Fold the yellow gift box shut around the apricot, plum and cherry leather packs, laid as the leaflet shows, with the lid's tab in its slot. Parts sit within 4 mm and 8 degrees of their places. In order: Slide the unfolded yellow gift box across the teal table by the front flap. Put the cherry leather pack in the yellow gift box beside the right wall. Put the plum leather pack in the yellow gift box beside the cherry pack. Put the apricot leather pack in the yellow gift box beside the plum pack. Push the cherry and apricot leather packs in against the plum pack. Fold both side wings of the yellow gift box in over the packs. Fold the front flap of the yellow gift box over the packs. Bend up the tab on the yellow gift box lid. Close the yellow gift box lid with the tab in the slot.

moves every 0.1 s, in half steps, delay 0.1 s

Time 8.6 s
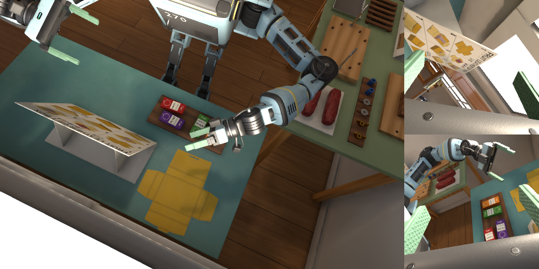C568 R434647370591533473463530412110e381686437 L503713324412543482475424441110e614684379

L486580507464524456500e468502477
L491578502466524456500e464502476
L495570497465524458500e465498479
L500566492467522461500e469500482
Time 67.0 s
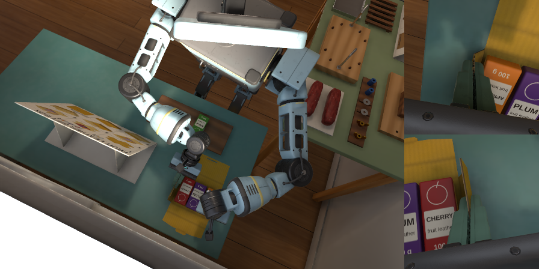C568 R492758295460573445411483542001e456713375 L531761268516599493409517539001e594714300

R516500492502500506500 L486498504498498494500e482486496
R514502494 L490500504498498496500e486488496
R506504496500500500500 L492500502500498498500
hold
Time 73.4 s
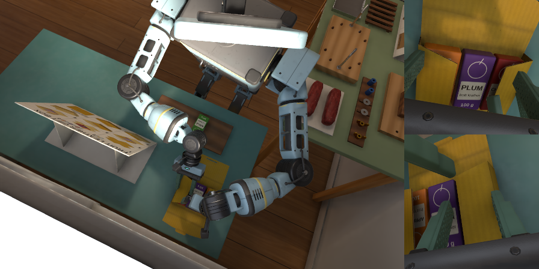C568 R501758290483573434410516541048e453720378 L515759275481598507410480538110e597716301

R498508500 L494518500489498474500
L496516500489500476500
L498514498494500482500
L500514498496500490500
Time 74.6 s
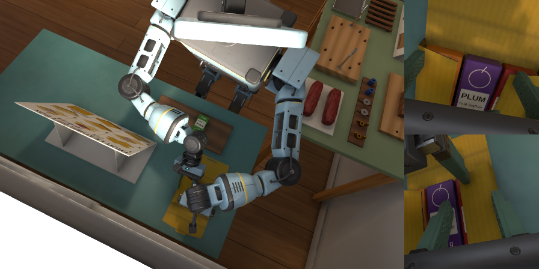C568 R501758290483573434410516541048e454720378 L515763275503600498408503538110e586714301

R502492506500500500503
R510480518498500502486
R529480541494500508500e500490496
R550490565492500512475e506472488
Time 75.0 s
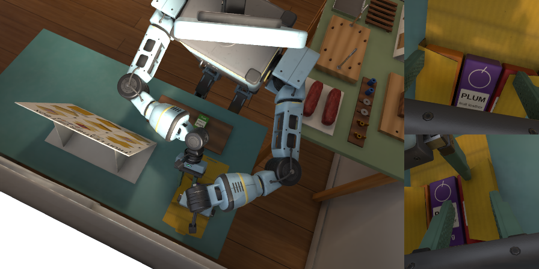C568 R504755295481571432409514540034e453719378 L514763275503600498408503538110e586715301

R562500582490500516500e517452478 L502518498
R566502592488500518488e535438469 L502516498
R566504596488500518500e555436465
R562508590490500518494e569444466
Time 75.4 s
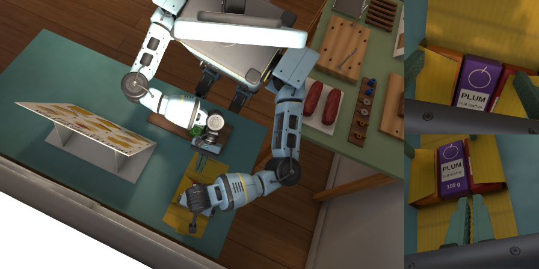C568 R518755314473561426408506539006e460707372 L515763275503600499408503538110e586714301

R548526575492500514500e569476476
R535544555496500510500
R521550533e530540499
R510544516e514540504
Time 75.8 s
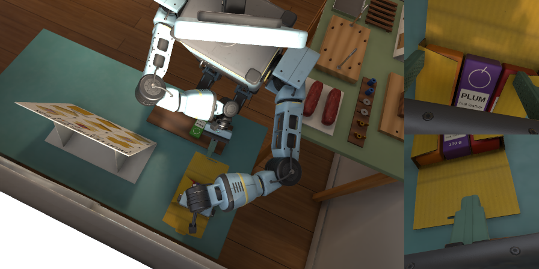C568 R527762327468556423408500538000e471708369 L514763275503600498408503538110e586714301

R504530506500500500500
R502516502
R500508500
R498508498
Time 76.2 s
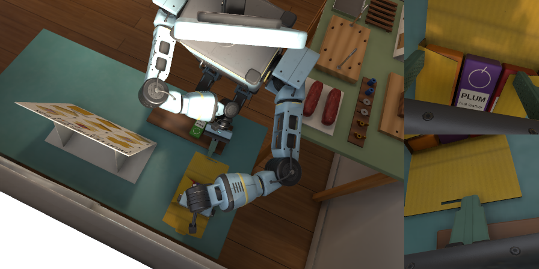C568 R527767328468556423408500538000e472711369 L515763275503600498408503538110e586715301

R498510498
R498512498
hold
hold
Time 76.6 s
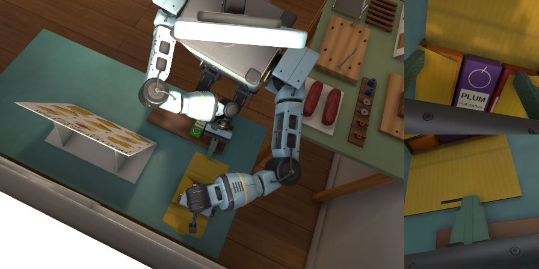C568 R527766328468555423408500538000e472712369 L514763275503600498408503538110e586715301

R496508496
R496504494
R494502492
R494504492
R496504492
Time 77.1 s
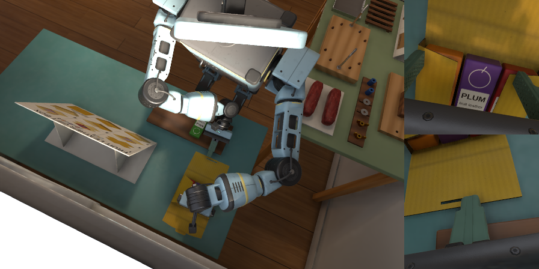C568 R527766328468555423408500538000e472711369 L514763275503600498408503538110e586715301

R496506492
R496506490
R494506488
R494504488
hold
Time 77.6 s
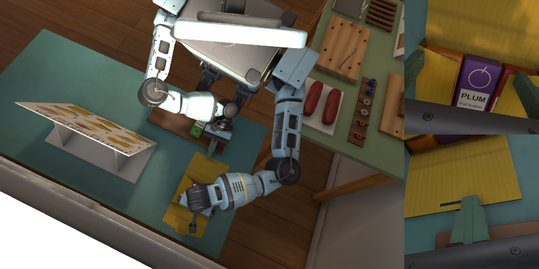C568 R527766327468556423408500538000e471711369 L515763275503600498408503538110e586715301

L502516498
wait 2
R496504492
R496504494
R496502494
R496498494
R496494494
R496488492
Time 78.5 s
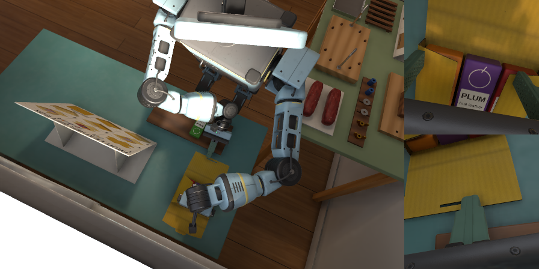C568 R526766327468556424408500538000e471711369 L514763275503600498407503538110e586715301

R496484492
R496480490
R494478486
R494474484
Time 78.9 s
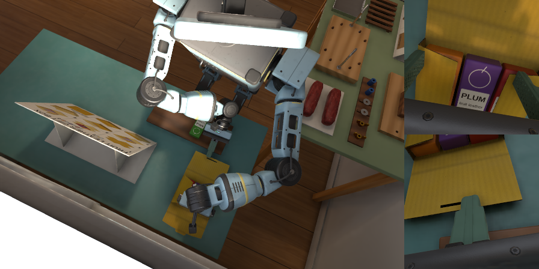C568 R526763327468556424408500538000e470709369 L514763275503600498407503538110e586715301

R491474480e496466496
R489474478e500452494
R489474474e496460496
R487476472e494472498
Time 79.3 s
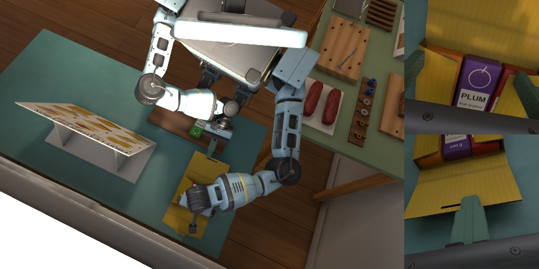C568 R525757325468556424408500538000e470701368 L514763275502600498407503538110e586714301

R485478468
R487480472
R496484492
R504494514
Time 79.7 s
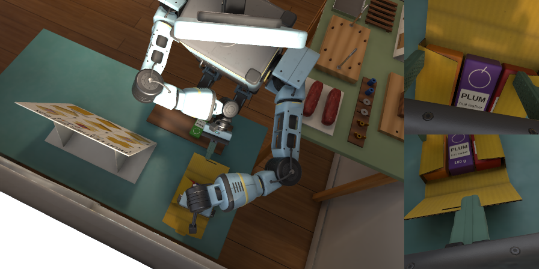C568 R524751321468556424408500538000e468698368 L514763274502600498407503538110e586714301

R515514534e512524500
R521536543e516554502
R517552536e516558504
R511558520
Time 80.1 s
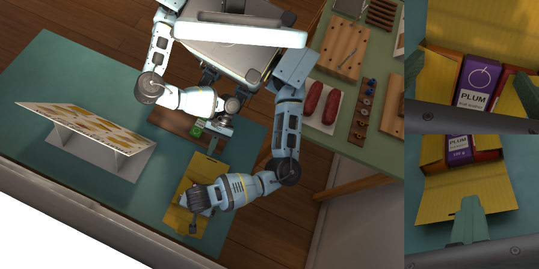C568 R527756328468556423408500538000e471706369 L514763274503600498407503538110e586715301

R504550504
R500538498
R498520496
R500508498
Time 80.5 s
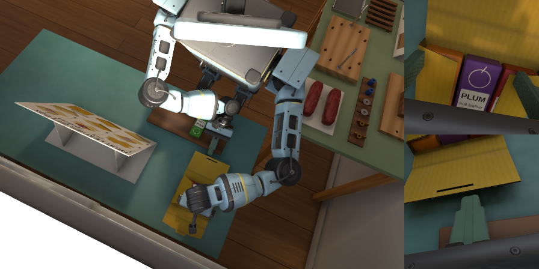C568 R527766329468556423408500538000e472711369 L514763275503600498407503538110e586714301

hold
hold
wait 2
R498500498
hold
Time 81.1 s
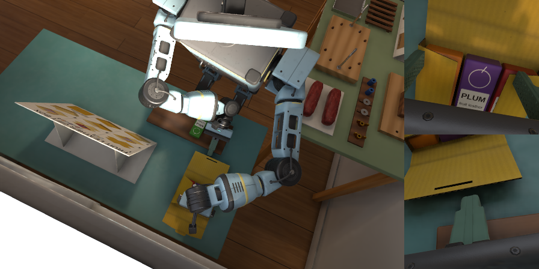C568 R527766329468556423408500538000e472711369 L514763275503600498407503538110e586714301

R500500498
hold
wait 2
R494502488
R487502476
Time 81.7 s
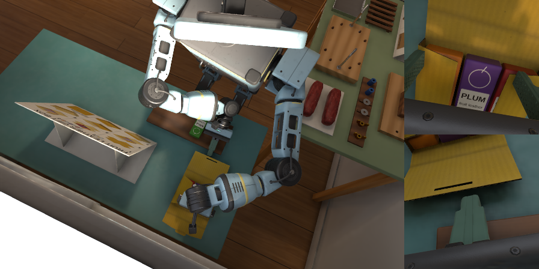C568 R527766329468556423408500538000e472711369 L514763275503600498407503538110e586714301

R485498468
R485494464
R483486462
R483478462
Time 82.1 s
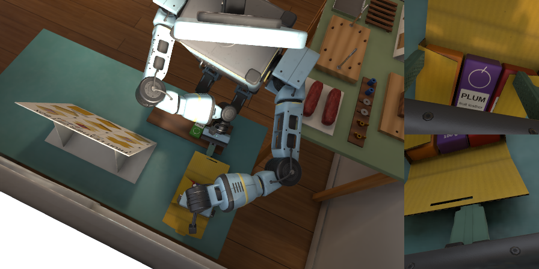C568 R524765322468556423408500538000e470710369 L514763275503600498407503538110e586714301

R485470464
R483466462
R479464457e488466498
R481462458e486468500
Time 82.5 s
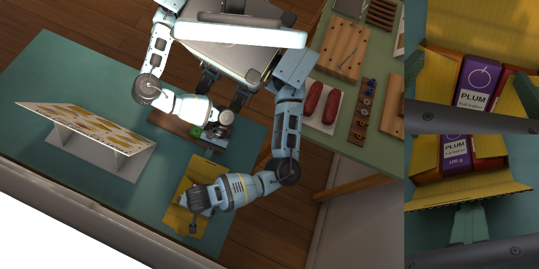C568 R520757314468556424408500539000e466703369 L514763274503600498407503538110e586714301

R481466452500498500500e482474502
R479474451504496498500
R477484451506492498500
R479492453506490498500
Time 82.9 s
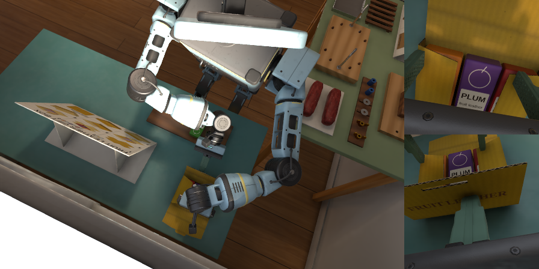C568 R516751305470558424407500537000e463699370 L514763274503600498407503538110e586714301

R481502454508490498500
R483508458510488498500
R487512468510486496500
R489514478512486496500
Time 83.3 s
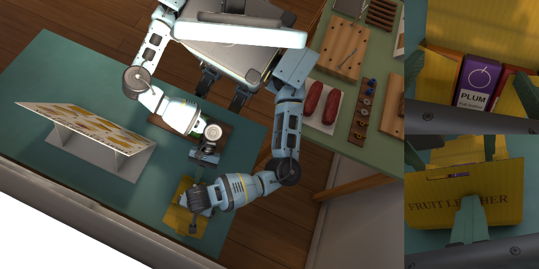C568 R512752296479564426404500527000e458698371 L514763274503600498407503538110e586714301

R494516486514484498500
R494516488512484498500
R494518488512484498500
R496520488514486500500
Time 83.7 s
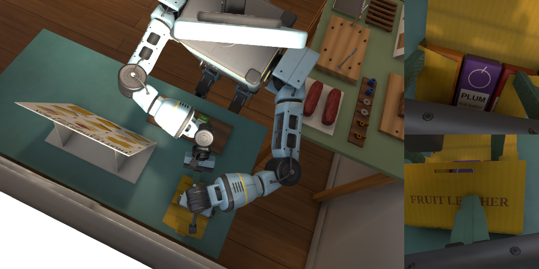C568 R511755293490572431401500515000e455698373 L514763274502600498407503538110e586714301

R496520492512488500500
R498518494510490500500
R498516496508490500500
R498514496506492500500
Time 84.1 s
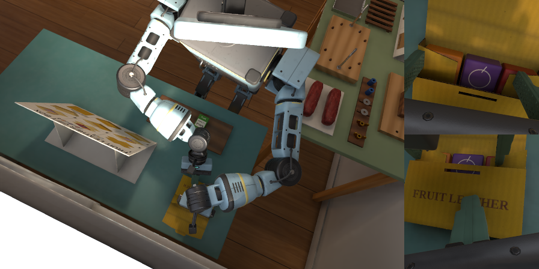C568 R511758292496577436400500507000e454698373 L514763274502600498407503538110e586714301

R498514496504496500500e504498498
R498518496
R496522494
R496528494
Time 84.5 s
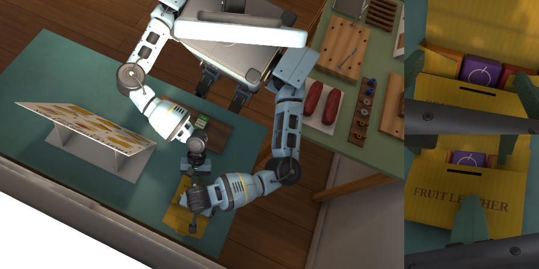C568 R511759292498578437400500504000e454698373 L514763274502600497407503538110e586714301

hold
hold
L502496500
R494528496 L500478496502504500486
R494528498 L492468482492514508500
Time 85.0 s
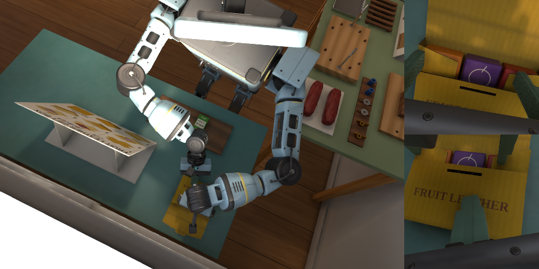C568 R511759292498577437400500504000e454698373 L515762275503600498408503538109e586713300

R494528500 L485472470484524516475
L481484466481532520500
L479492467477536523480
L479496467475536523500
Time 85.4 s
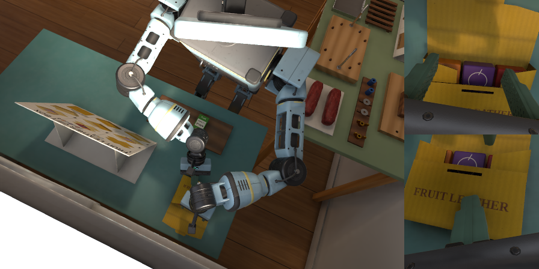C568 R511759292498577436400501504000e454698373 L511756269489598487416498555071e591712300

L479496467475536523481
L479496469475538525500
L479496469475538525481
L479496471477536525500
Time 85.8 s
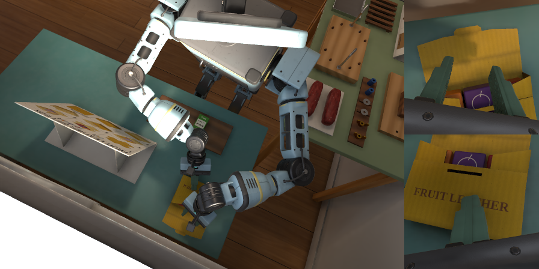C568 R511759292498577436400501504000e454698373 L508755263469592475432497574045e597714300

L479494471477536525480
L481496470475536525500
L479502469475536523486
L477522465479530521500
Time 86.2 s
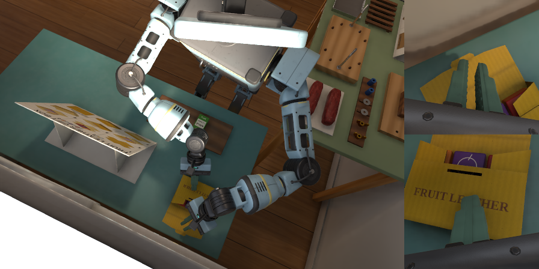C568 R511759292498577436400501504000e454698373 L503754256444577471458503591004e605718302

L479540463484522516500
L485544470490514508500
L489538480
L496524488
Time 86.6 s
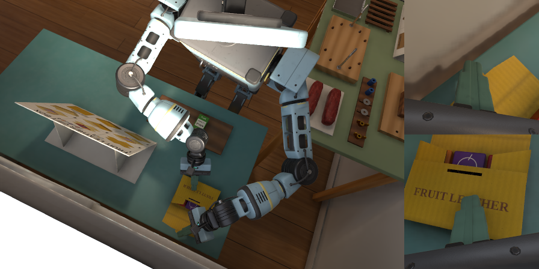C568 R511759292498577436400501504000e454698373 L499761250432568473471510595000e603723304

L498510496500500502500
hold
hold
hold
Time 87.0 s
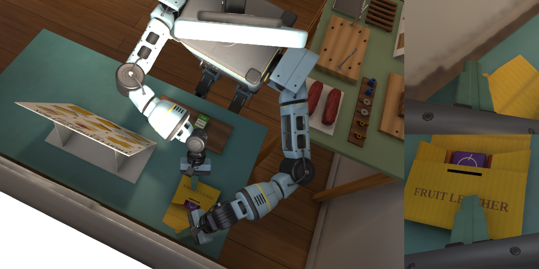C568 R511759292498577436400501504000e454698373 L499763250432568473471510595000e603723304

hold
L498504494
L498506494
hold
hold
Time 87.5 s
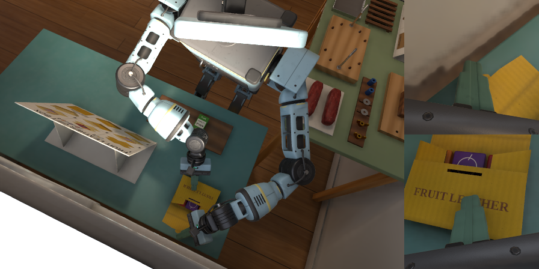C568 R511759292498577436400501504000e454698373 L499763249432568473471510595000e602723304

hold
L496510494
L492518492
L492520494504500498500
L496518496508500496500
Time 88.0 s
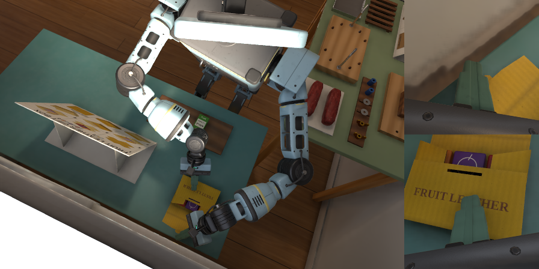C568 R511759292498577436400501504000e454698373 L498766249432568473471509595000e600724304

L498514496510500496500
L500512496510500496500
L500510496508500496500
L498512496508500496500
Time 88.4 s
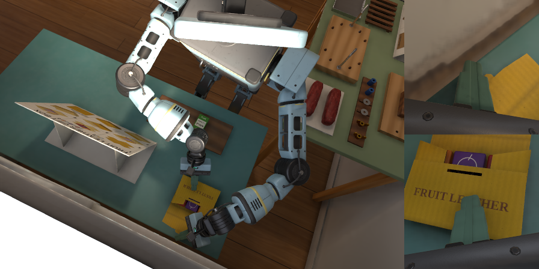C568 R511759292498577436400501504000e454698373 L498768248434572478472504596000e598724304

L498512496
L500510498
hold
L500506498
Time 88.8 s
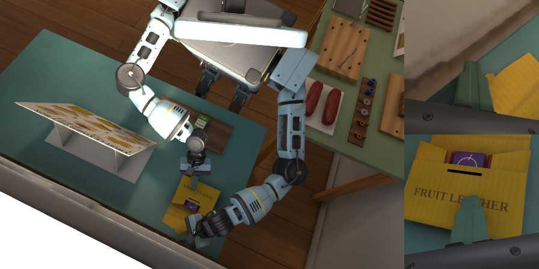C568 R511759292498577436400501504000e454698373 L498769248435573479472502596000e597724304

hold
hold
L500504500
L500502502
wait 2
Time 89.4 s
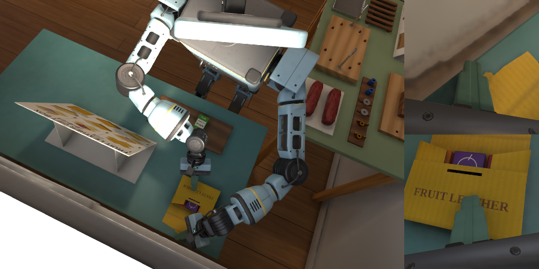C568 R511759292498577436400501504000e454698373 L498769249435573480472502596000e597724304

L500502498
L500504502
L502504502
L500504502502500500500
L500504502
